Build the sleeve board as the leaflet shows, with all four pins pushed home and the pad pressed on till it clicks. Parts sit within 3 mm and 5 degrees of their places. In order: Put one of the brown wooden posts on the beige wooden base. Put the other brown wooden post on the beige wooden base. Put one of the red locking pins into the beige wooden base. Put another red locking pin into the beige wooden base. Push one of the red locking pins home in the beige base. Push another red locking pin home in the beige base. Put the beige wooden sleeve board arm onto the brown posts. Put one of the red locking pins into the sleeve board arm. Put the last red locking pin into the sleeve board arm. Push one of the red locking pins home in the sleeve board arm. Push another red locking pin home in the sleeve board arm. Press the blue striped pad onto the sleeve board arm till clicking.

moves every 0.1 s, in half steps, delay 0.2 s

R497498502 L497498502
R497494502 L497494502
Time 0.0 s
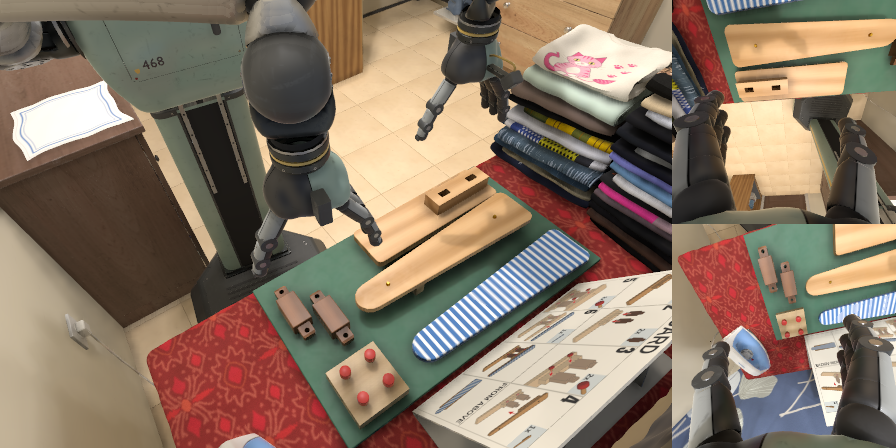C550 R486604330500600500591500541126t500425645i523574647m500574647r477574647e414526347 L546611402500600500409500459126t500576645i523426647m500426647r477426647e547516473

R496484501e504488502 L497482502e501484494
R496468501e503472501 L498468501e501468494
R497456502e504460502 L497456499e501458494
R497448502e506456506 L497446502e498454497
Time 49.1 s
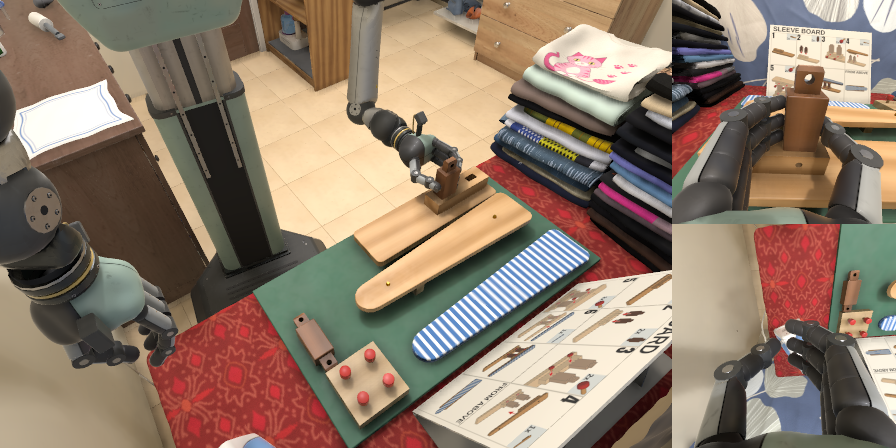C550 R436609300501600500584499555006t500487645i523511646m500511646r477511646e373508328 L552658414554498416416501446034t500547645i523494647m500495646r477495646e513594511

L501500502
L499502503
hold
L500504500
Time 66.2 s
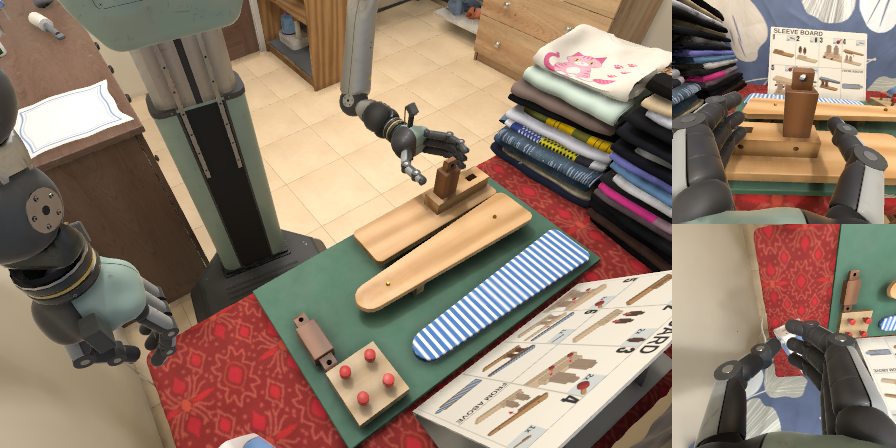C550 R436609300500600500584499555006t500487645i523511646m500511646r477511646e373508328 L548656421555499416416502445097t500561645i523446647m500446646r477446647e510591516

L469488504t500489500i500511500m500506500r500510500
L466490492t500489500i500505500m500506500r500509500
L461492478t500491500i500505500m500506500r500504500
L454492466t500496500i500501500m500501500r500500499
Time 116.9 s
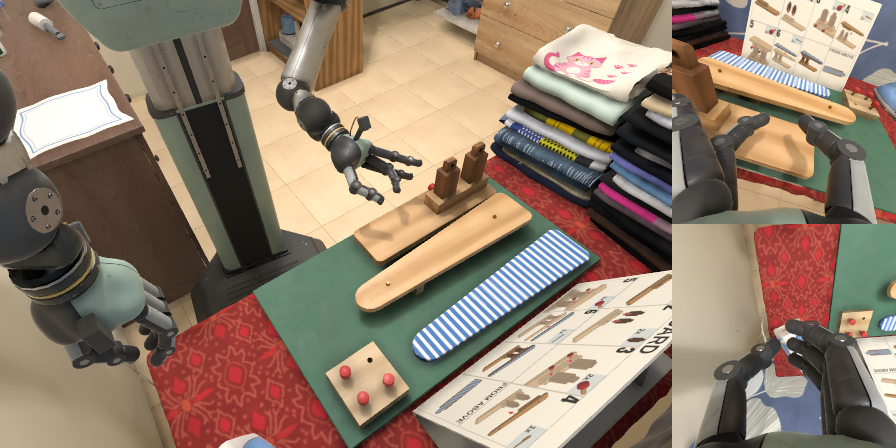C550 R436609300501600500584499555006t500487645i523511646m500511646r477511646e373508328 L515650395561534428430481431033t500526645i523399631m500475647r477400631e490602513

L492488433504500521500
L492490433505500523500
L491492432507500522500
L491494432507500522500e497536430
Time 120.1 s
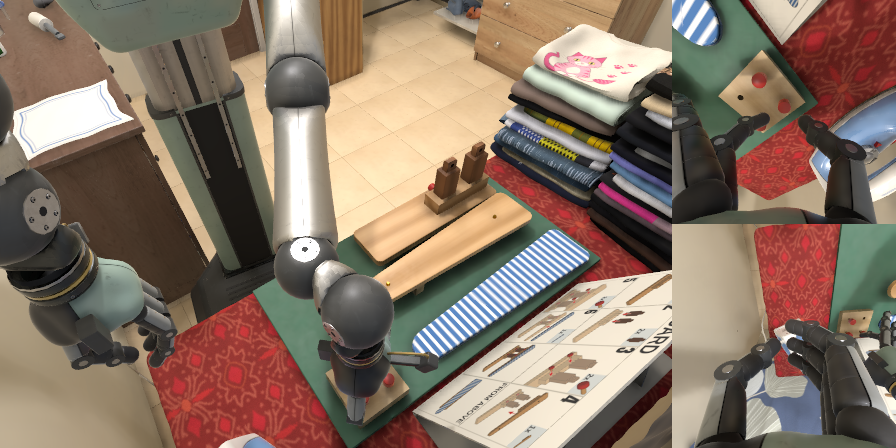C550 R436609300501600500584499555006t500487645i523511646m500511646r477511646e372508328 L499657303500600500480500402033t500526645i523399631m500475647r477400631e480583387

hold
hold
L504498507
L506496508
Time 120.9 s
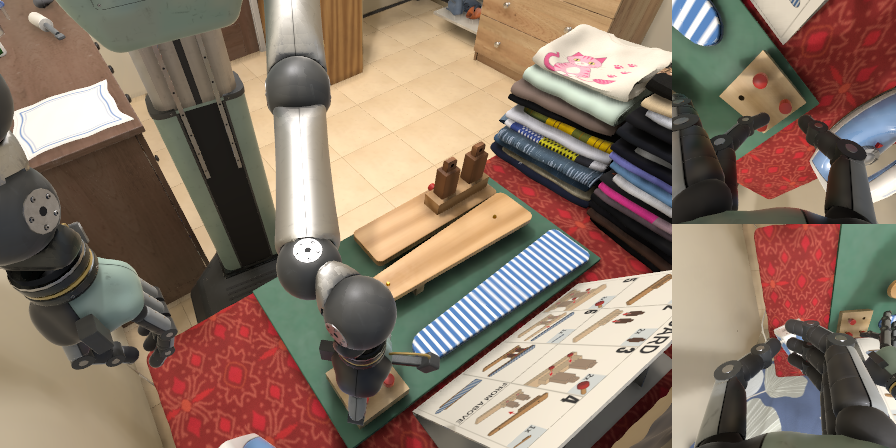C550 R436609300501600500584499555006t500487645i523511646m500511646r477511646e372508328 L499657303500600500480500402033t500526645i523399631m500475647r477400631e480584388

L501500504
L501504504
L501508504
L501512504
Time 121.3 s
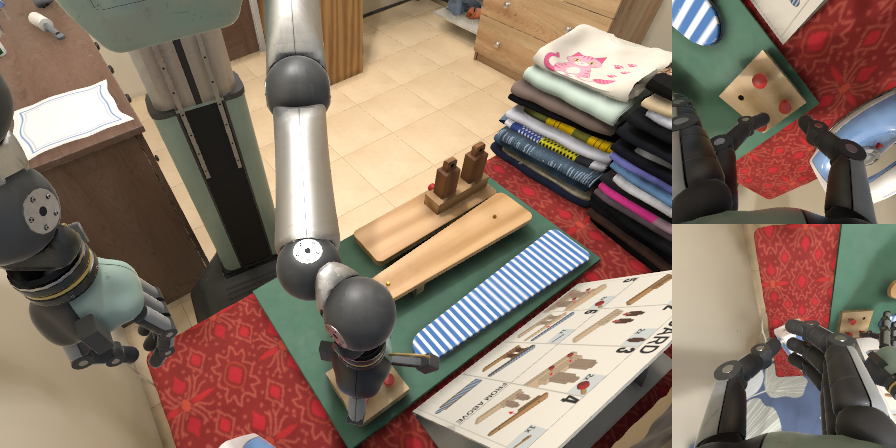C550 R436609300501600500584499555006t500487645i523511646m500511646r477511646e372508328 L499657303500600500480500402033t500526645i523399631m500475647r477400631e480583387

L501516504
L501518504
L501518504
L501518504
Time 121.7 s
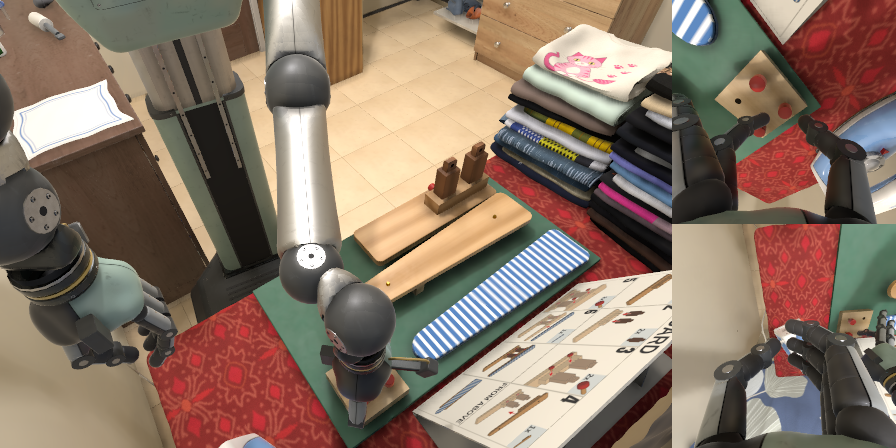C550 R436609300501600500584499555006t500487645i523511646m500511646r477511646e372508328 L499661303500600500480500402033t500526645i523399631m500475647r477400631e480582387

L501516504
L501514504
L502510506
L500506507
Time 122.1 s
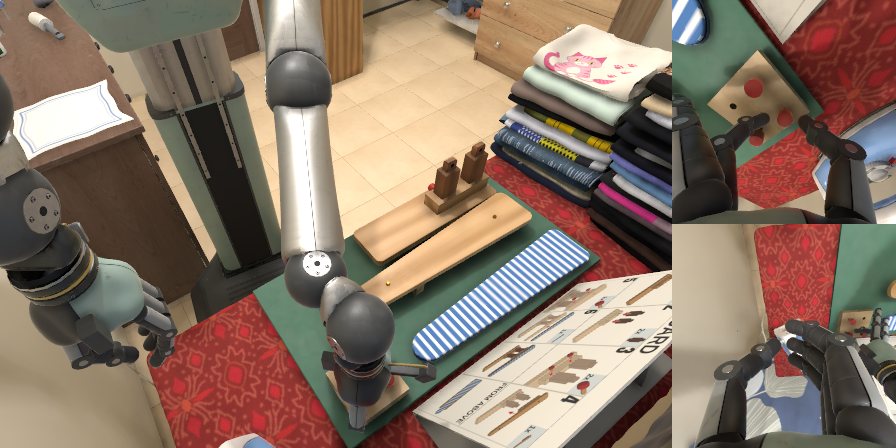C550 R436609300501600500584499555006t500487645i523511646m500511646r477511646e372508328 L499665303500600500480500402033t500526645i523399631m500475647r477400631e480581386

hold
hold
hold
hold
hold
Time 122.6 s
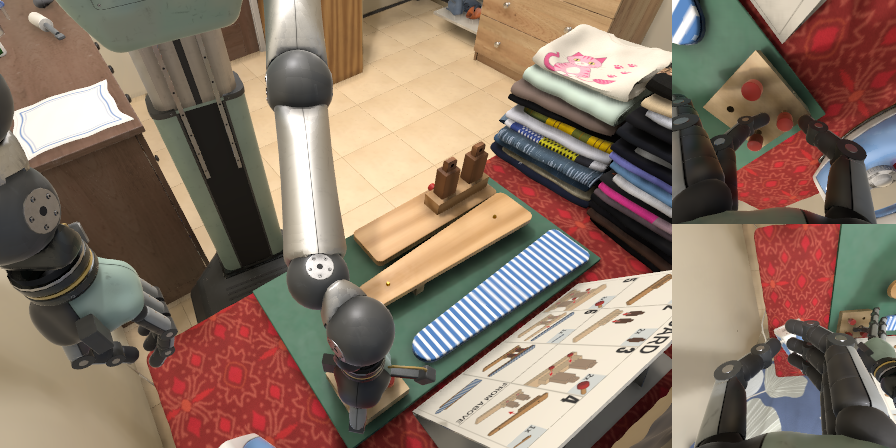C550 R436609300501600500584499555006t500487645i523511646m500511646r477511646e372508328 L499667303500600500480500402033t500526645i523399631m500475647r477400631e481580385

L500496507
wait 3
Lt500496500i500498498m500504500r500498498
Lt500494500m500505500
Lm500505500
Lt500495500m500505500
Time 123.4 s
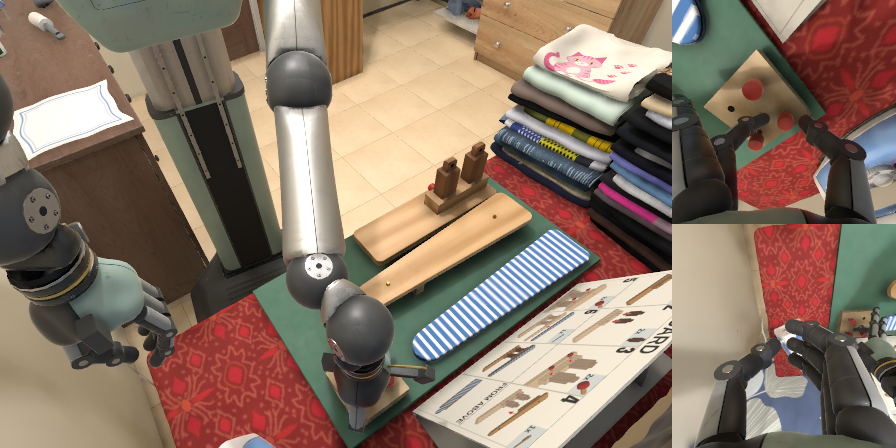C550 R436609300501600500584499555006t500487645i523511646m500511646r477511646e372508328 L499667303500600500480500402030t500524645i523400631m500477647r477400631e480581386

Lt500495500m500505500
Lt500495500m500505500
Lt500495500m500505500
Lt500499500m500501500
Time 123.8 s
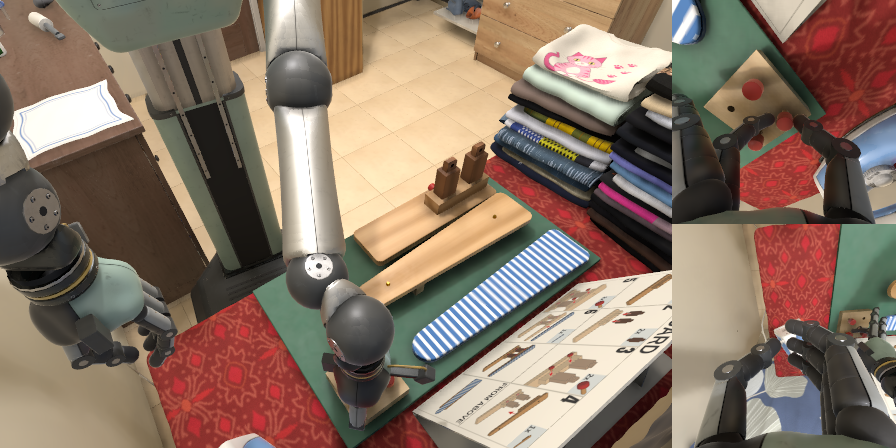C550 R436609300501600500584499555006t500487645i523511646m500511646r477511646e372508328 L499667303500600500480500402018t500518645i523400632m500483647r477400632e480581386

Lt500492496i500499499m500513494r500499499
Lt500484492i500502501m500525487r500502501
Lt500478489i500505504m500532482r500505504
Lt500479490i500506504m500531483r500506504
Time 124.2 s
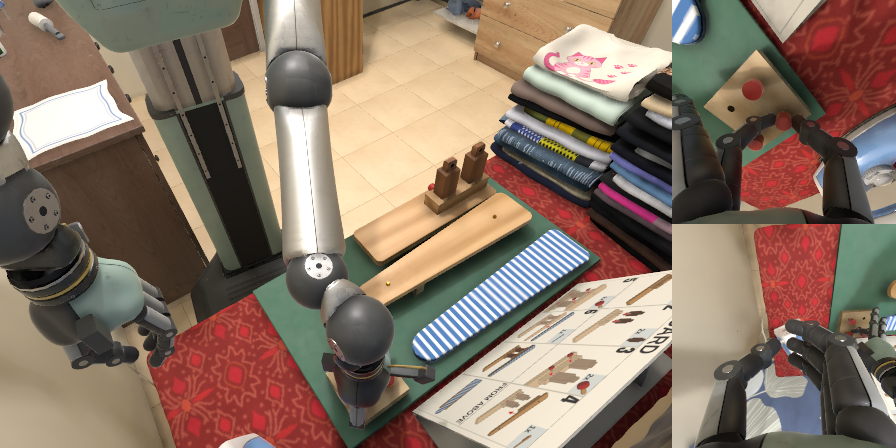C550 R436609300501600500584499555006t500487645i523511646m500511646r477511646e372508328 L499667303500600500480500402013t500516645i523402633m500485646r477402633e480581386

Li500504503r500504503
Li500503502r500502502
hold
hold
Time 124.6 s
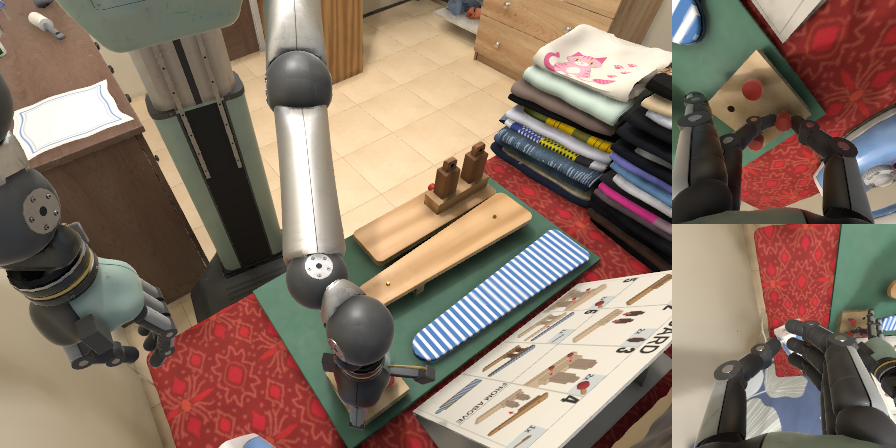C550 R436609300501600500584499555006t500487645i523511646m500511646r477511646e372508328 L499667303500600500480500402012t500515644i523413641m500486646r477411640e480581386

L501494504r500501500
L501490504i500498499r500502501
L499486506r500504502
L500486507r500505503
L500486507
L502486506r500504502
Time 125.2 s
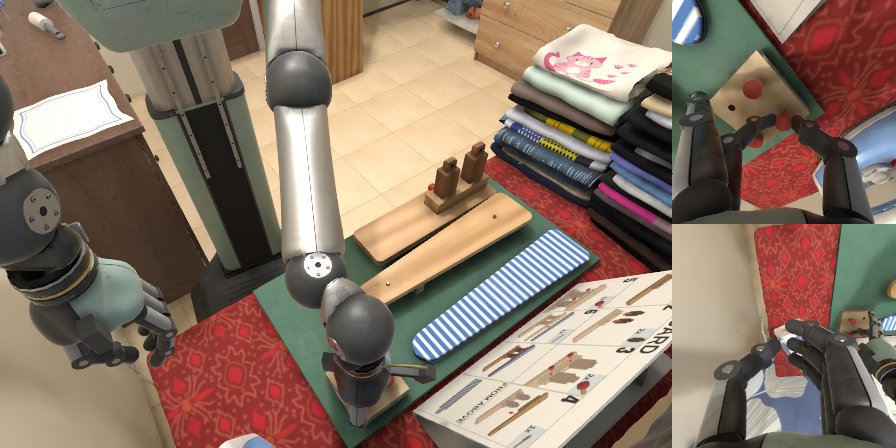C550 R436609300501600500584499555006t500487645i523511646m500511646r477511646e372508328 L499665303500600500480500402012t500515644i523412641m500486646r477413641e480582386

L501486504
L501484504
L501484504r500503501
L502486506
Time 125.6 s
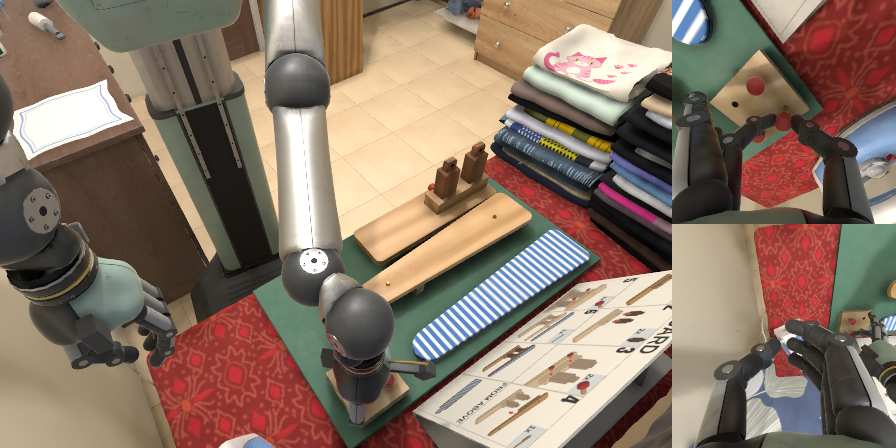C550 R436609300501600500584499555006t500487645i523511646m500511646r477511646e372508328 L499663303500600500480500402012t500515644i523411640m500486646r477418644e480582387

L502486506
L502486506r500502501
L501486504e504500499
L499486506
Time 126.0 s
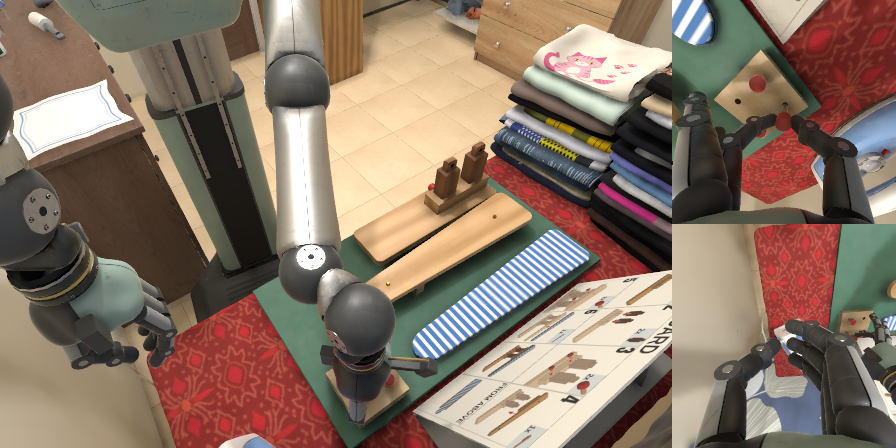C550 R436609300501600500584499555006t500487645i523511646m500511646r477511646e372508328 L499660303500600500480500402012t500515644i523411640m500486646r477421645e480583387

L501486504
L501486504
L501488504
L501492504
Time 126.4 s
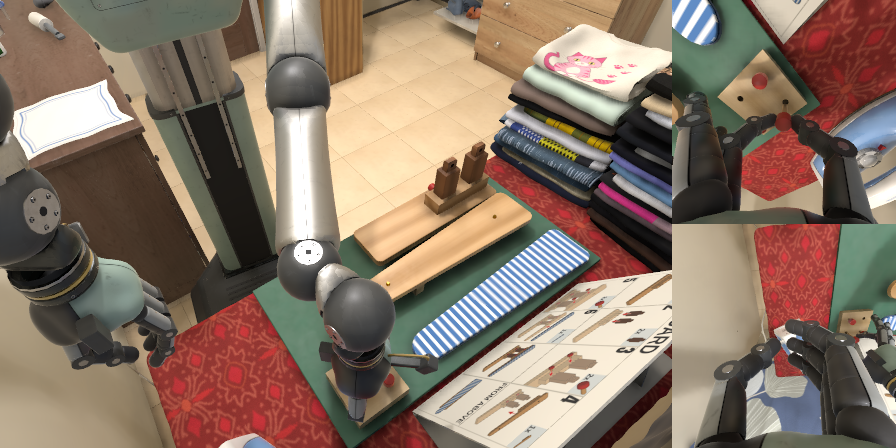C550 R436609300501600500584499555006t500487645i523511646m500511646r477511646e372508328 L499658303500600500480500402012t500515644i523411640m500486646r477422645e480584388

hold
hold
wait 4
L503494508496500498500
L503490512492502496500
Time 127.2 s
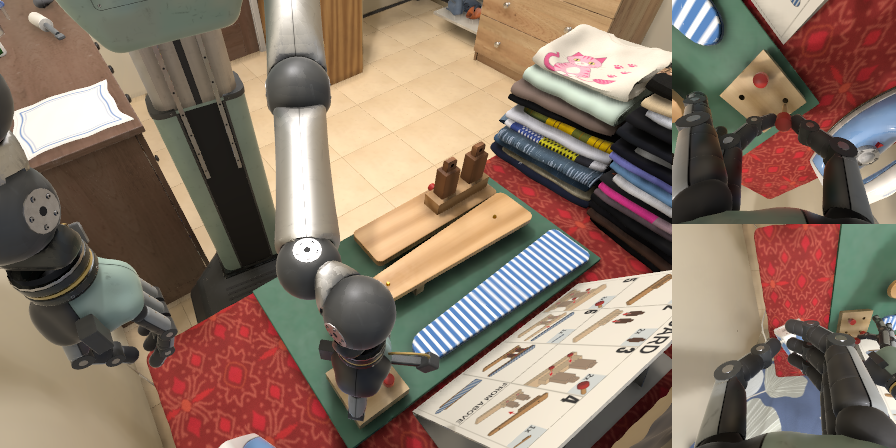C550 R436609300501600500584499555006t500487645i523511646m500511646r477511646e372508328 L499657303500600500480500402012t500515644i523411640m500486646r477422645e480584388

L504488521489504495500
L504482528487504494500
L507482536483504492500
L507482539482506491500
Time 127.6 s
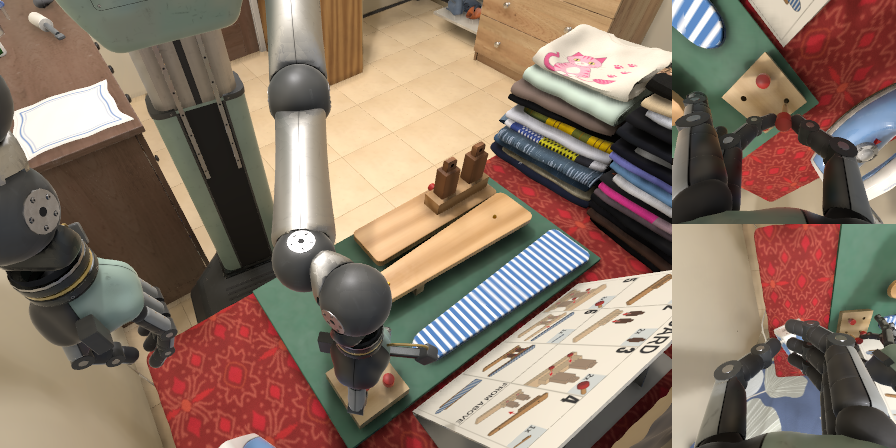C550 R436609300501600500584499555006t500487645i523511646m500511646r477511646e372508328 L500655306503600494478495403012t500515644i523411640m500486646r477422645e480594395

L506484542481506489500
L505486544478506486500
L507490546480506484500
L509492549480506484500
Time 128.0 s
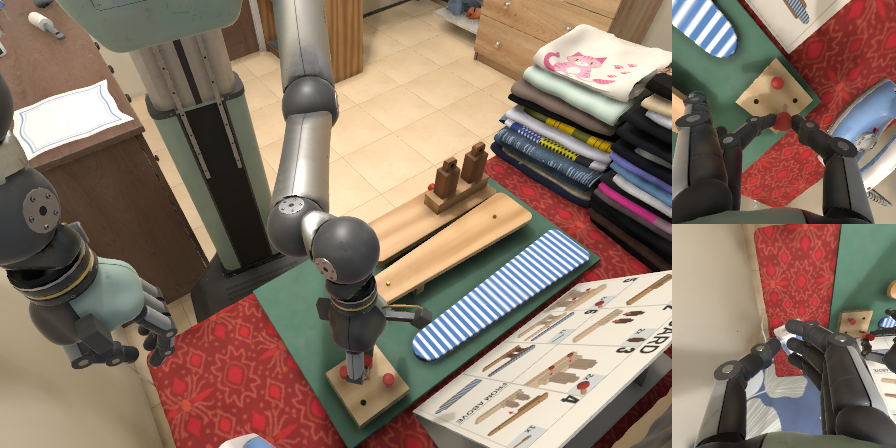C550 R436609300501600500584499555006t500487645i523511646m500511646r477511646e372508328 L501651313510597479473482405012t500515644i523411640m500486646r477422645e483606411

L511492553480506484500
L510494556479506483500
L511492560479506483500
L510492563481504482500
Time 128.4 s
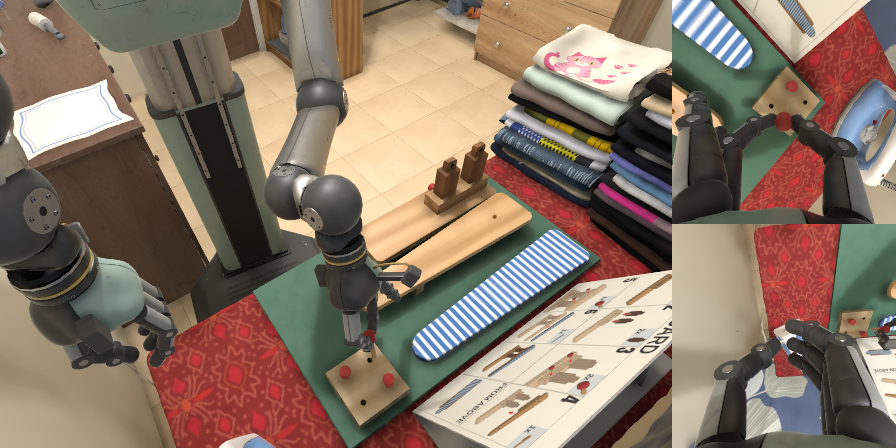C550 R436609300501600500584499555006t500487645i523511646m500511646r477511646e372508328 L503649323520591464466472410012t500515644i523411640m500486646r477422645e487615428

L513494566483504482500e516520590
L514496568485504481500
L516496571484502479500
L516496571484502479500
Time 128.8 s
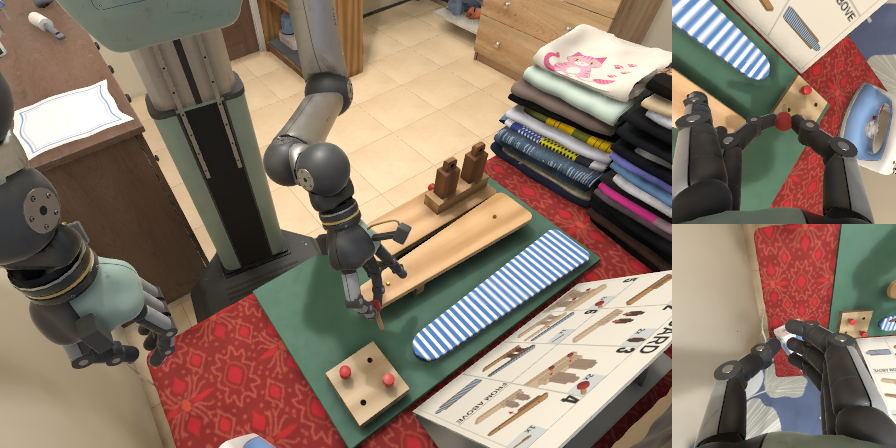C550 R436609300501600500584499555006t500487645i523511646m500511646r477511646e372508328 L506648337530582451459465416012t500515644i523411640m500486646r477422645e490620448

L516498571487502480500
L515498574488502479500
L515498574488502479500
L515498574490500481500
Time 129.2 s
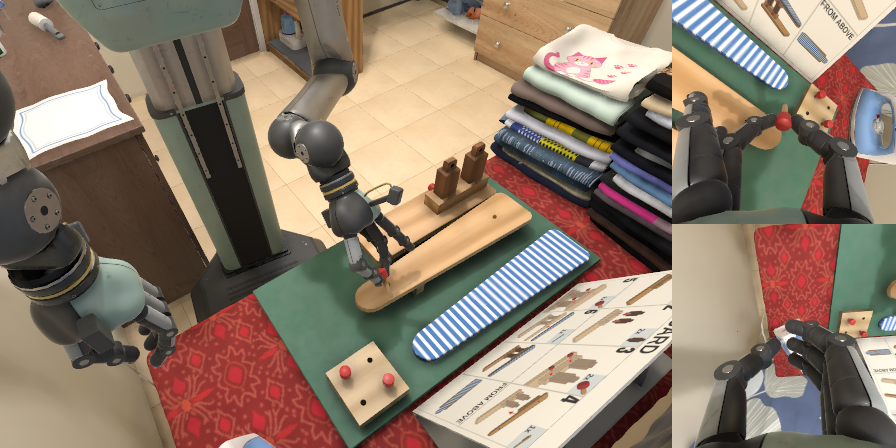C550 R436609300501600500584499555006t500487645i523511646m500511646r477511646e372508328 L509647352541571442452463420012t500515644i523411640m500486646r477422645e492619469

L517500573490500481500e525476577
L517500573491500479500
L516500571491500479500
L515500569490500478500
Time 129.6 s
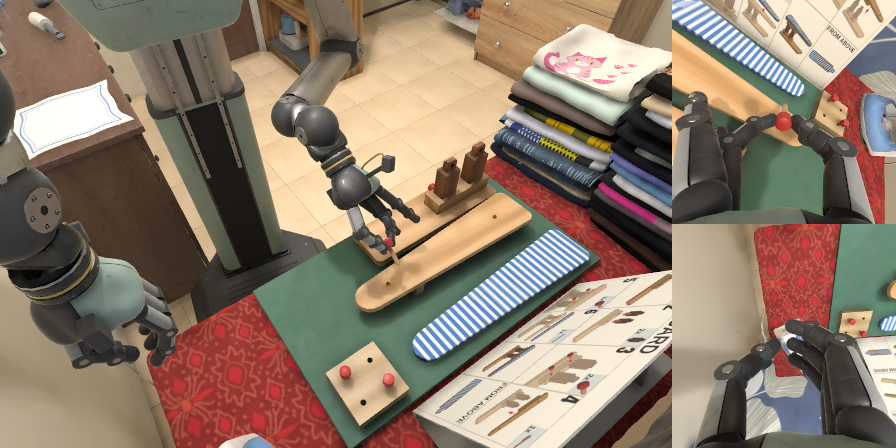C550 R436609300501600500584499555006t500487645i523511646m500511646r477511646e373508328 L514647369551558437445466424012t500515644i523411640m500486646r477422645e497614487

L513504570493500478500
L510504570493502478500e520466552
L508504574494502480500
L505508576494502480500
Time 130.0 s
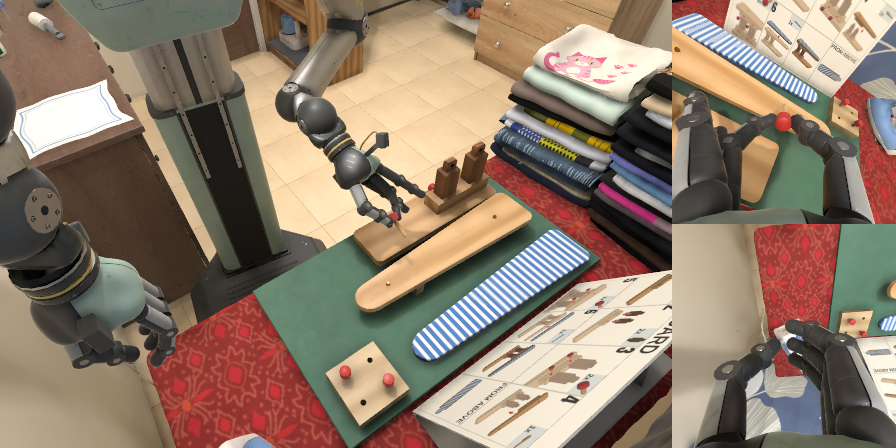C550 R436609300501600500584499555006t500487645i523511646m500511646r477511646e373508328 L516647382558547434440470426012t500515644i523411640m500486646r477422645e501607501

L506510578494502480500
L506512575495502482500
L508512574497502481500e493468543
L511514572497502481500
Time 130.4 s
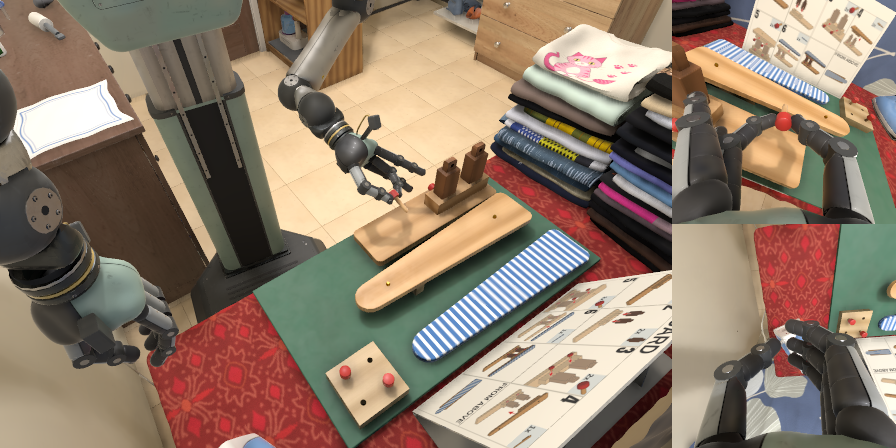C550 R436609300501600500584499555006t500487645i523511646m500511646r477511646e373508328 L518648398563536431434476428012t500515644i523411640m500486646r477422645e504599511

L518516567494502480500e489474534
L523514559494504480500e482476531
L529516551497504481500
L535518546497504481500
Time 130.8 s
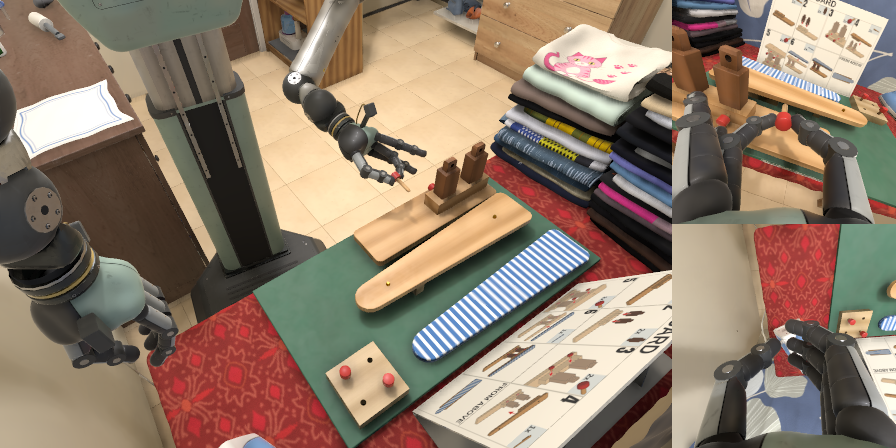C550 R436609300501600500584499555006t500487645i523511646m500511646r477511646e373508328 L521652413565524428430483431012t500515644i523411640m500486646r477422645e501592519

L544518545496504479500
L549520545498504479500
L551524545500504481500
L554524546500504481500e488502503
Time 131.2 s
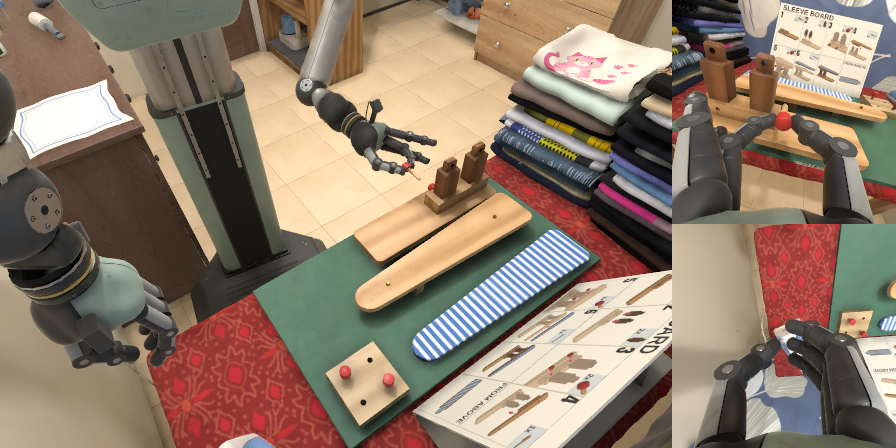C550 R436609300500600500584499555006t500487645i523511646m500511646r477511646e373508328 L530655423565513425426492434012t500515644i523411640m500486646r477422645e502591521

L551526545502506482500
L548526543503506483500
L545522535502504484500
L539520530503504486500
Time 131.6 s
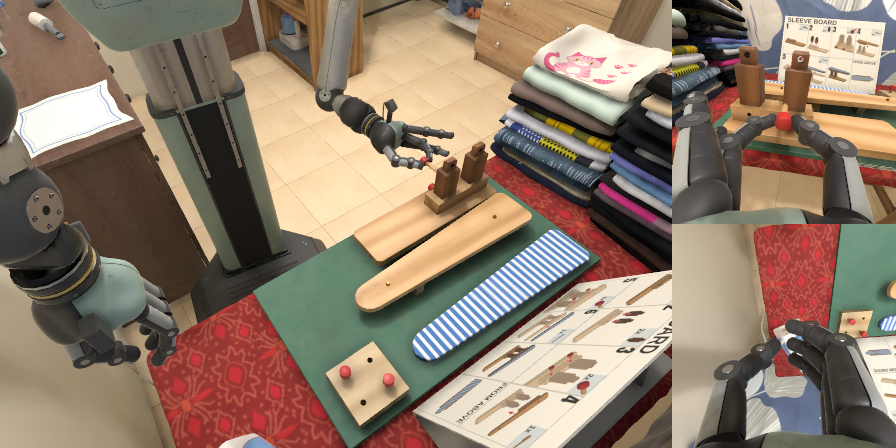C550 R436609300500600500584499555006t500487645i523511646m500511646r477511646e373508328 L541661432563504423423504437012t500515644i523411640m500486646r477422645e500592520

L532518522502506489500e489516488
L527518516501506490500
L522516507e487518487
L521514503501500497500
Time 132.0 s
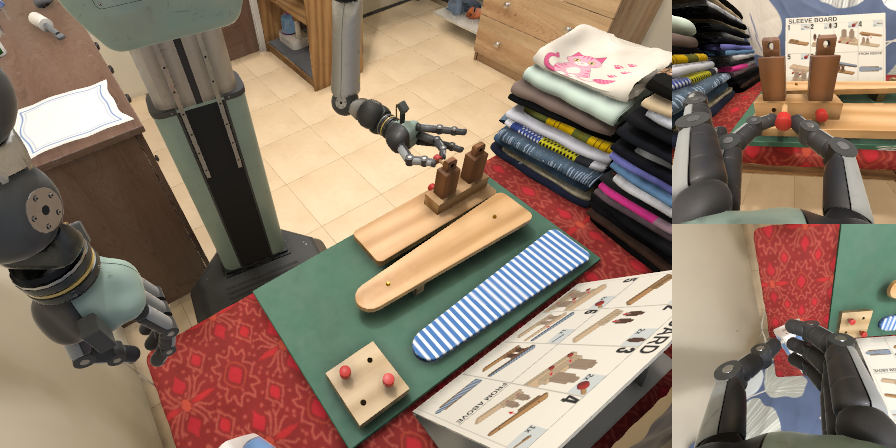C550 R436609300500600500584499555006t500487645i523511646m500511646r477511646e373508328 L549666438560499420421512440012t500515644i523411640m500486646r477422645e498595517

L519512500
L517510496
L511508495
L506504494
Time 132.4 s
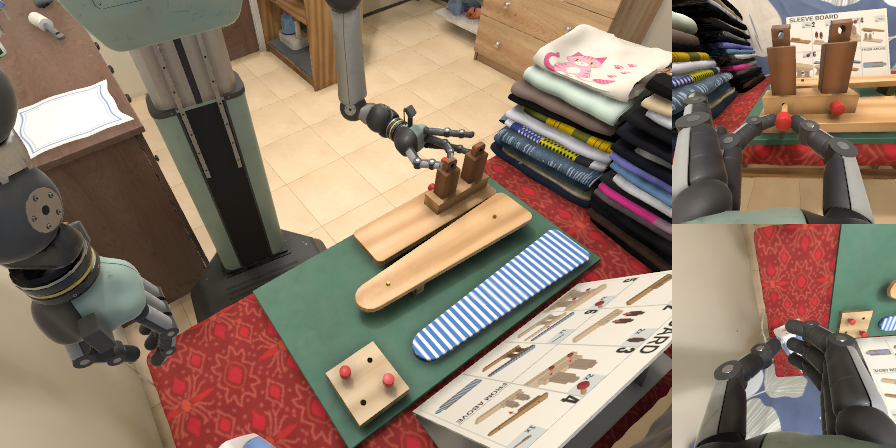C550 R436609300500600500584499555006t500487645i523511646m500511646r477511646e373508328 L554669438559498419420514441012t500515644i523411640m500486646r477422645e497598514

hold
L498500501
hold
hold
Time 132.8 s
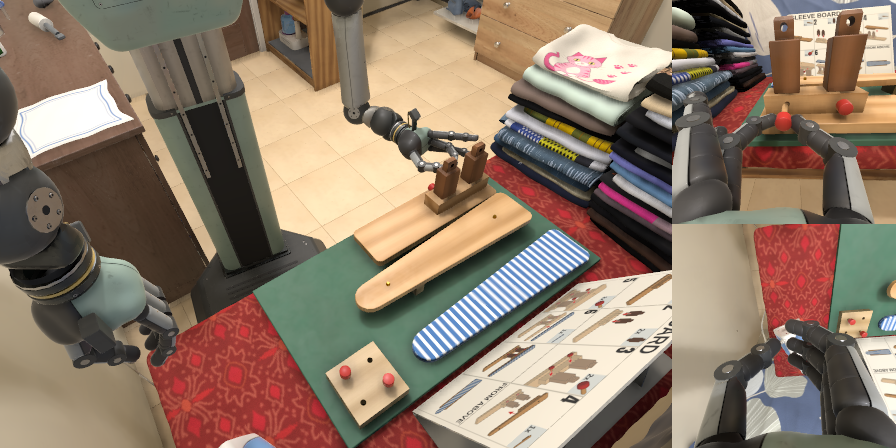C550 R436609300500600500584499555006t500487645i523511646m500511646r477511646e373508328 L555670437559498420420514441012t500515644i523411640m500486646r477422645e498599514

hold
hold
L497498499
L496500498
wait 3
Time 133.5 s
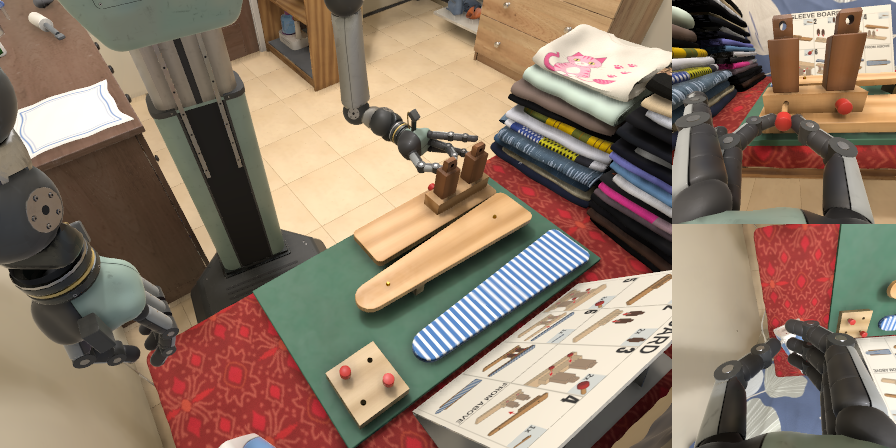C550 R436609300500600500584499555006t500487645i523511646m500511646r477511646e373508328 L555670437559498420420514441012t500515644i523411640m500486646r477422645e497599513

L497498499
L496498498
L496498498
L498496497
L501498497
L501498497
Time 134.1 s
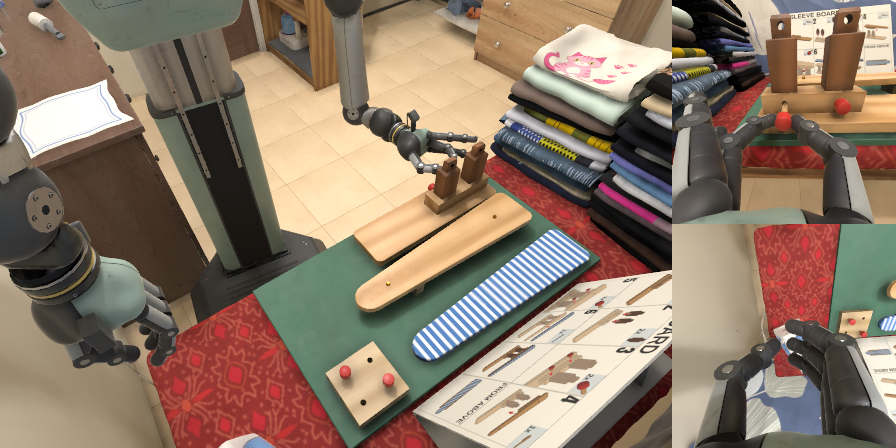C550 R436609300500600500584499555006t500487645i523511646m500511646r477511646e373508328 L555670436559498420420514441012t500515644i523411640m500486646r477422645e498599513

L501498497
L501498497
L501498497
L501498497
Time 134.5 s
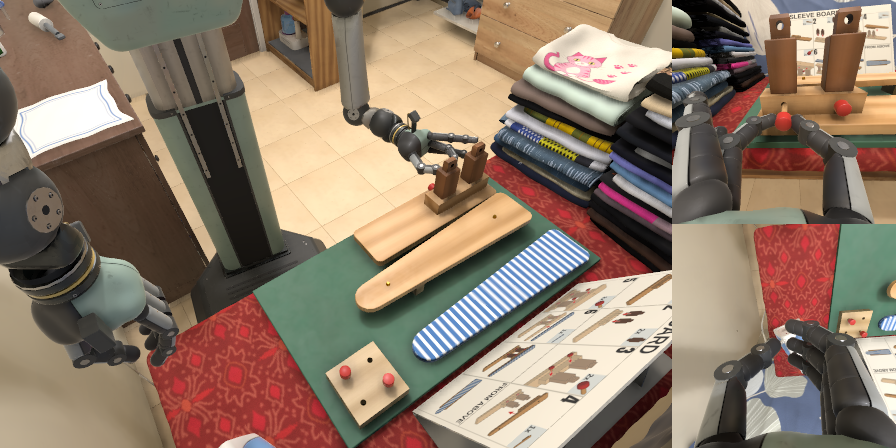C550 R436609300500600500584499555006t500487645i523511646m500511646r477511646e373508328 L555670435559498420421514441012t500515644i523411640m500486646r477422645e498599513

L501498494
hold
L501498494
L501498494
